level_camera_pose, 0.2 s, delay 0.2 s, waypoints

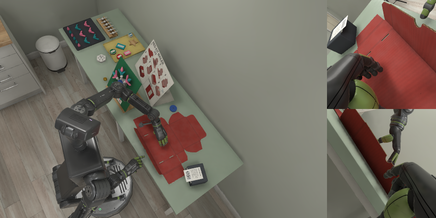R -8 1586 413, 59 77 24, 43 -55 72, 71, tips 15 -12 123, 15 105 123, 6 43 74, -10 40 66, -22 39 60. L 119 1565 588, 8 100 3, -45 1 89, 80, tips 15 1 125, 21 -94 126, 4 -94 125, -12 -95 121, -27 -95 107. Base. Camera 2444, 9 88 47, 100 -10 0
R498896353559577524543445572071t500500500i500500500m500500500r500500500l500500500 L530891397508600503455501589080t500500500i500500500m500500500r500500500l500500500 B500500500

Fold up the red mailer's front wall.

R498897353558578523544446572071r500501500l501500500 L533893398508600503451501587080i500501500l499498499
